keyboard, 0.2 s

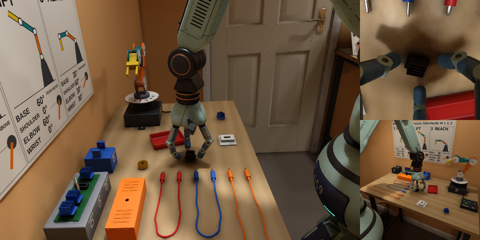R 0 407 651, -3 100 1, -89 -3 45, 51, tips 0 -35 147, 28 17 146, -29 16 146. Base. Camera 433, -3 43 90, 100 6 0

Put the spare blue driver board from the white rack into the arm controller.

> r13 z2
